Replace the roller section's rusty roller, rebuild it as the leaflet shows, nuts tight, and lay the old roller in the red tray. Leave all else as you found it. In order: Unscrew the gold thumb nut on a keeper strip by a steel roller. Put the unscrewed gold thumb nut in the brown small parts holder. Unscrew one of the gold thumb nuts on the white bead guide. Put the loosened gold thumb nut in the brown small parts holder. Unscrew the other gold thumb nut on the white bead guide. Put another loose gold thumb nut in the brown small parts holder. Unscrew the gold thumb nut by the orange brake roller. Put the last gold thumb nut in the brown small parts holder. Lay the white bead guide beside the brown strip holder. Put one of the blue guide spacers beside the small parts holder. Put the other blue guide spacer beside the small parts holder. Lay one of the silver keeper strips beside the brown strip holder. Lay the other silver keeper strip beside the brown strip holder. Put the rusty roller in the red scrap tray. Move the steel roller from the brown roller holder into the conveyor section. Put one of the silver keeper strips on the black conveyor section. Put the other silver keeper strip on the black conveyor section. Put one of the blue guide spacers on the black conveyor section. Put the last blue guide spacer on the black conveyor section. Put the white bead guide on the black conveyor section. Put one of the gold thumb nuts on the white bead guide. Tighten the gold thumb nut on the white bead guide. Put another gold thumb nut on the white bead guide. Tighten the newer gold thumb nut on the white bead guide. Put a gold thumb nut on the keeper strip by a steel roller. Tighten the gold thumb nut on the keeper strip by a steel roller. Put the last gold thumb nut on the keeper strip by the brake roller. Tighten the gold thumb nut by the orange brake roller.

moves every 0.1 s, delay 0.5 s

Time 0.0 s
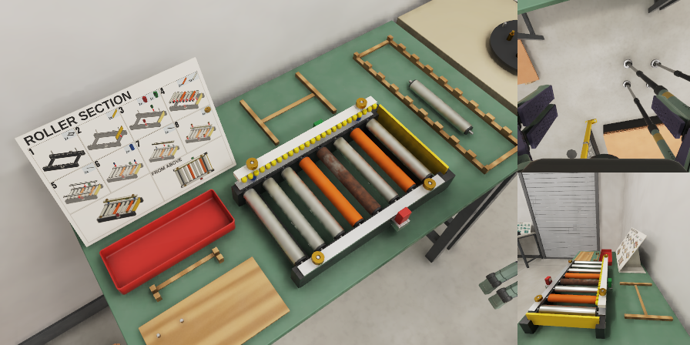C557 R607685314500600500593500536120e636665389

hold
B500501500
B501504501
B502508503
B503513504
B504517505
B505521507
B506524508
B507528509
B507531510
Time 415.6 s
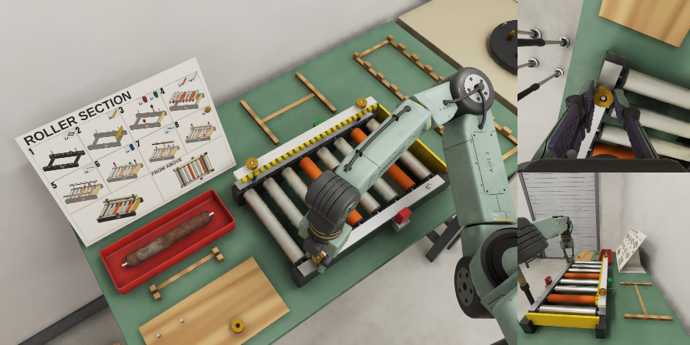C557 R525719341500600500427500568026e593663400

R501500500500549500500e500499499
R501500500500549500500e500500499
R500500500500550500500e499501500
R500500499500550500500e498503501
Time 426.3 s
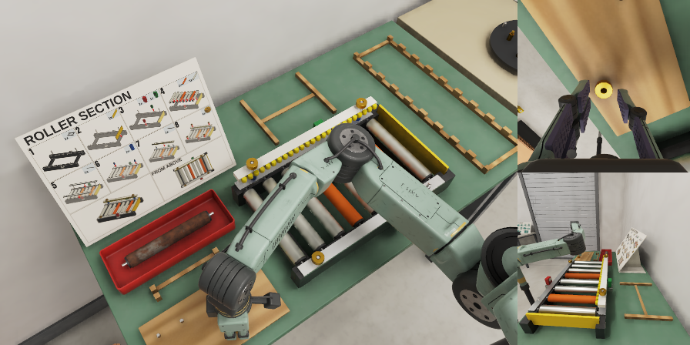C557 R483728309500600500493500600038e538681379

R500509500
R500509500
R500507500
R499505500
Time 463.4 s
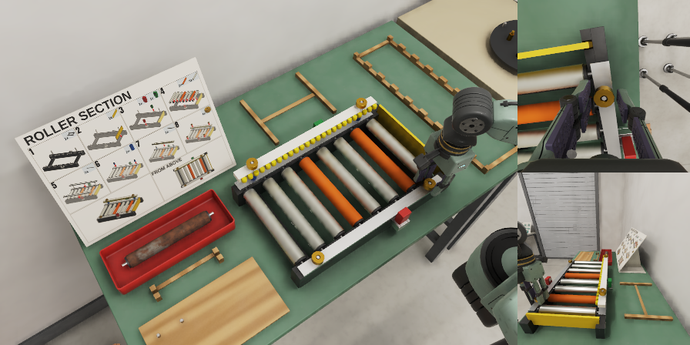C557 R594720387500600500551500414036e678671356

R500500500500484500500
hold
R500500500
R500500500500500500480
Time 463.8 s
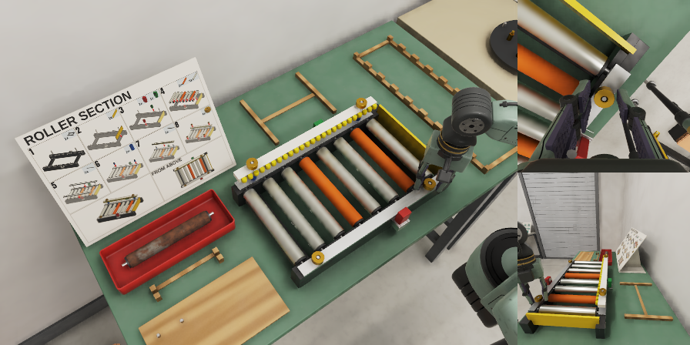C557 R594720387500600500596500471036e678674358

R500500500
hold
hold
hold
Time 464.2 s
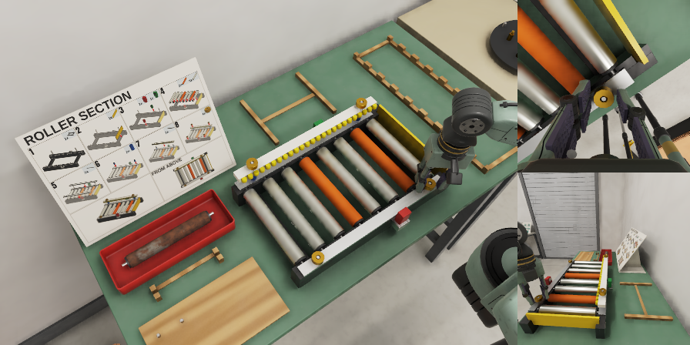C557 R594720387500600500600500491036e678675358

hold
hold
hold
R499500500500522500500e500485492
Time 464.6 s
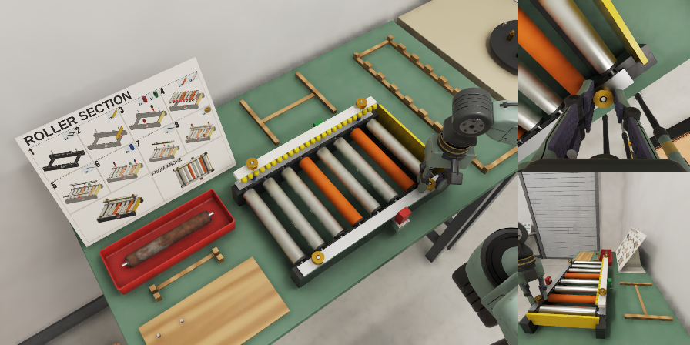C557 R594720387500600500600500491026e678675358

R499500500500541500500
R500500501500531500500
R500500500500511501500
R499500500
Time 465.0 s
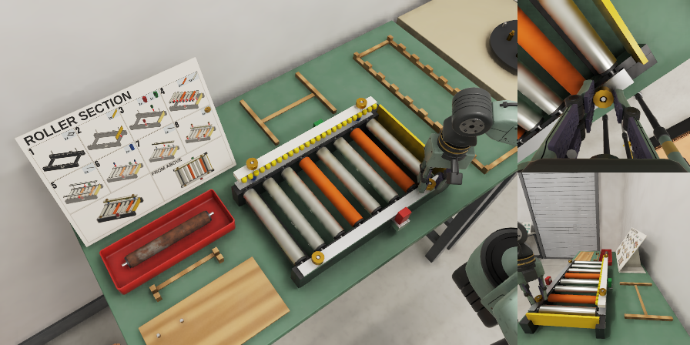C557 R594720387500600500600500491026e678675358

hold
R499500500501505500500
R499500500501524500500
R499500501500540500500e497476487
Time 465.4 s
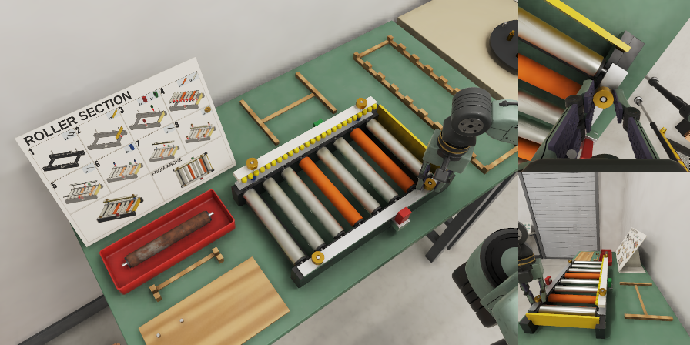C557 R594720387500600500589499455026e678669355

R499500501500530501500
hold
hold
hold
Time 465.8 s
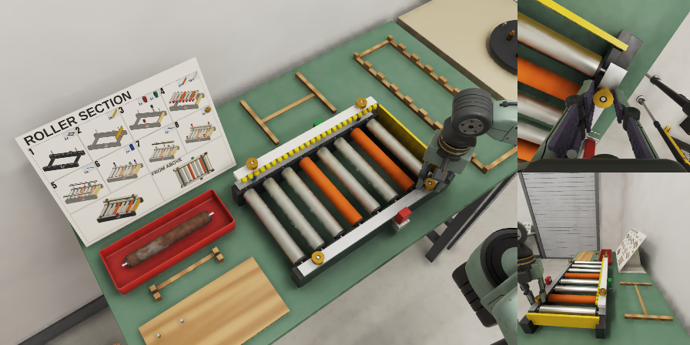C557 R594720386501600500585500448026e678668355

R500500501500523500500e501502503
R500500501500542500500
R500500501500532500500
R500500501501511500500
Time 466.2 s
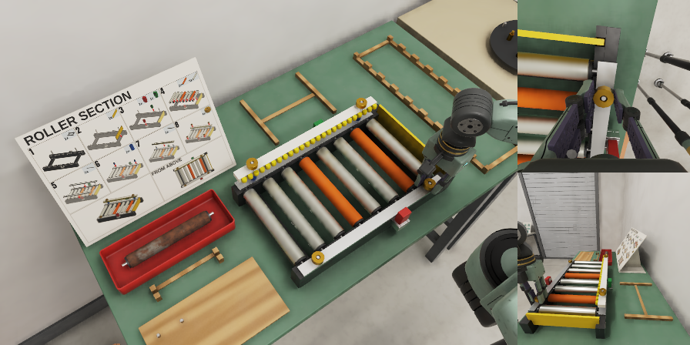C557 R594720386500600500564500423026e677662351

hold
hold
R499500501500519500500e502508504
R499500501501533500500
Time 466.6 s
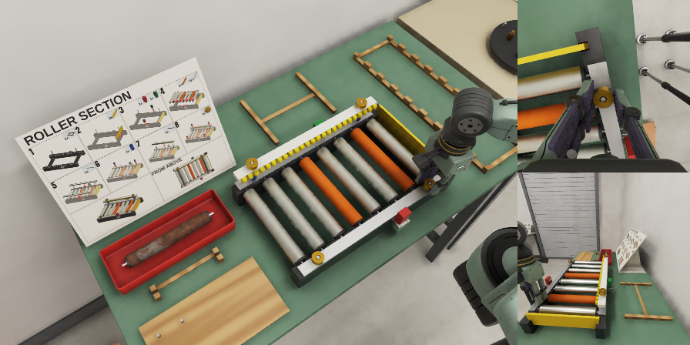C557 R594720386500600500532500405026e677661351

R500500501501524500500
hold
R500500500500503500500
hold
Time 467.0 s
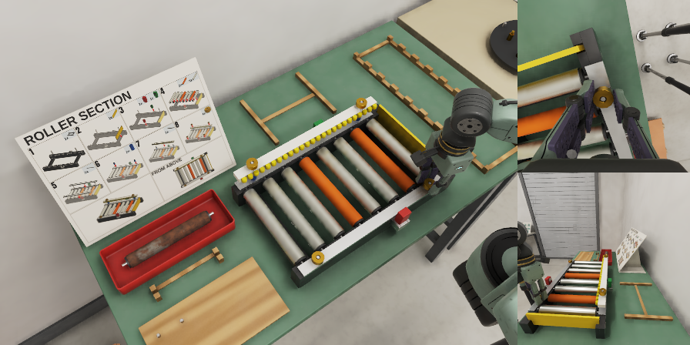C557 R594720386500600500525500403026e677659350

hold
R500500500500502500515
R500500500500502500512
hold
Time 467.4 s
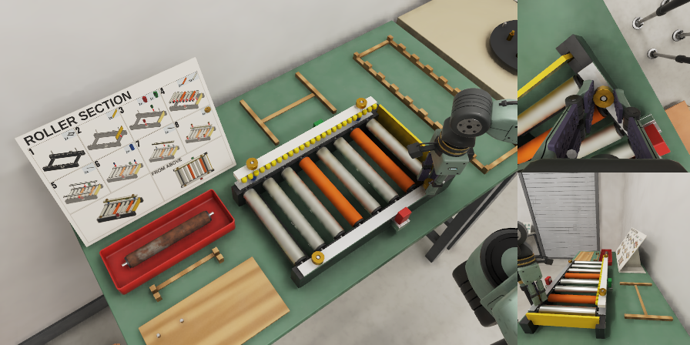C557 R594720386500600500498500400026e676659350

hold
R501498500
R500491500e501501501
R500481501e501504504
R500472501
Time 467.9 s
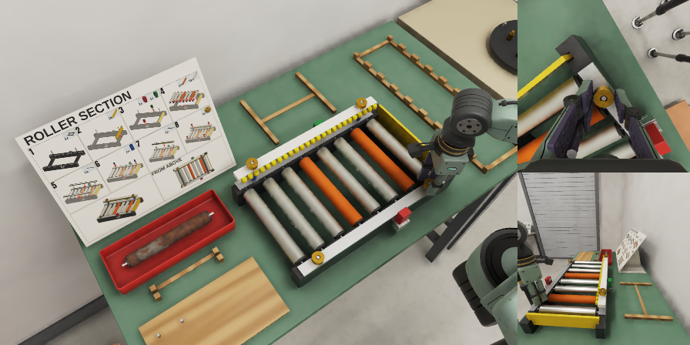C557 R594720387500600500497500400033e676659350

R501466500e498500503
R506464502500499500500
R511466505499498500540
R519472508499497500540
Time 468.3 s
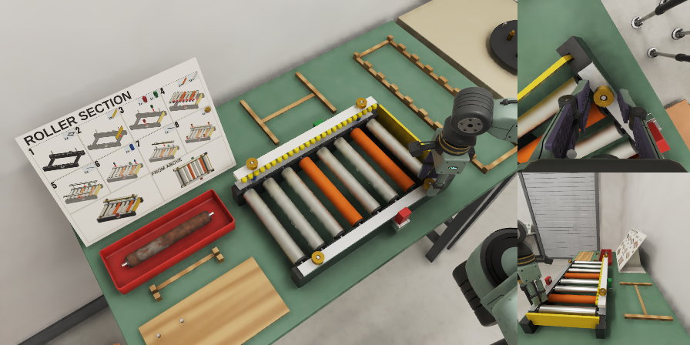C557 R594718386500600500496500400038e676659350

R526477511500496500540
R530481513500495499540e506501486
R529483512500495499540
R523487509500496500540e504500491
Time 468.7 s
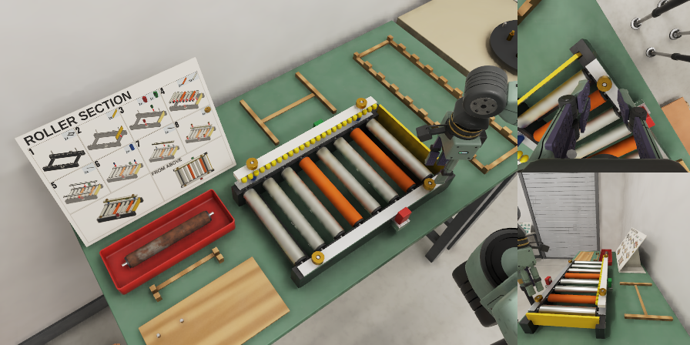C557 R594706387500600501497501400038e676659350

R516491507500497500540e501494491
R509495504500499499540
R502499501500500499533
hold
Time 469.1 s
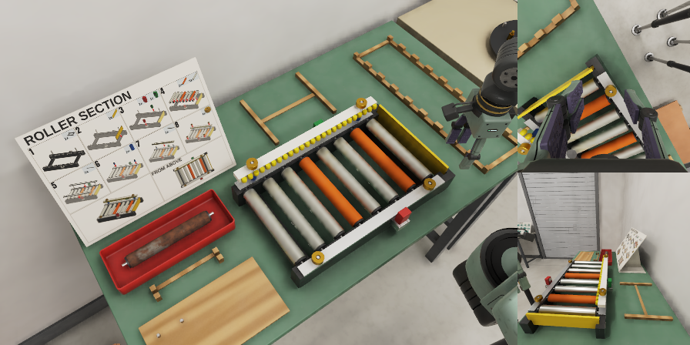C557 R605693391500600500503500400061e678660346

hold
hold
hold
hold
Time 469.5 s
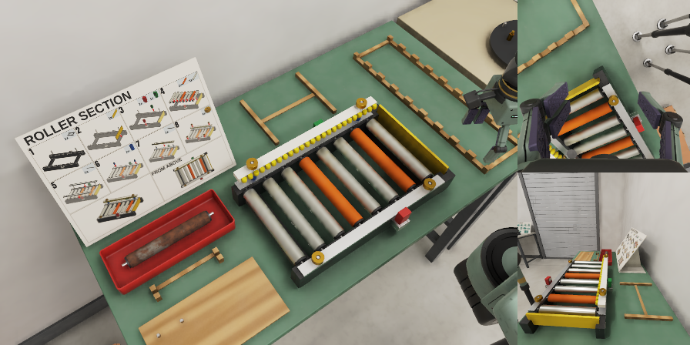C557 R613689395500600500507500400096e679659342

hold
hold
hold
hold
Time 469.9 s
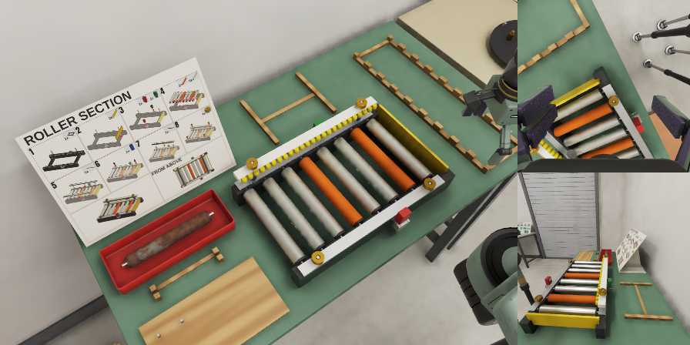C557 R613689395500600500507500400120e679659342

hold
hold
hold
hold
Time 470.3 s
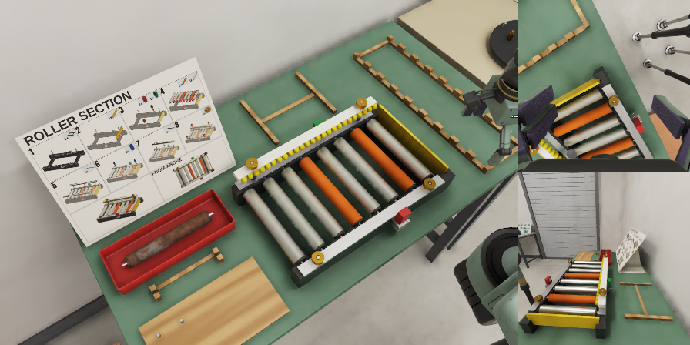C557 R613689395500600500507500400120e679659342

hold
hold
hold
hold
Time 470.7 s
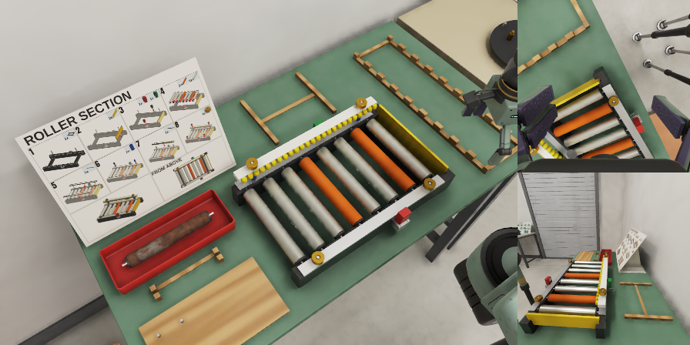C557 R613689395500600500507500400120e679659342

done
